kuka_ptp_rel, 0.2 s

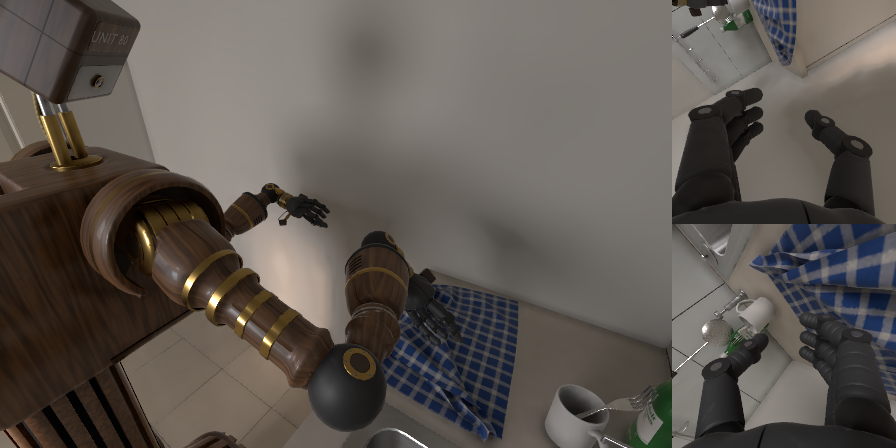R joints -8 72 119 25 -109 -42, 409 -617 1045, 3 -74 -67, 49 60 -63, 36, tips 0 -28 145, 23 26 147, 0 26 147, -23 25 147. L joints 36 -11 72 -118 85 79, 665 -77 1062, 13 -95 -28, 48 30 -82, 49, tips 0 34 145, 23 -32 147, 0 -32 147, -23 -33 147. Torso joints 807. Camera -137 -731 1569, 72 53 -45, 59 -81 -2

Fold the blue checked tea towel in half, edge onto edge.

R: PTP_REL {A1 -3.81, A2 -5.46, A3 6.82, A4 -15.15, A5 3.32, A6 2.97}
L: GRIP(49.3)
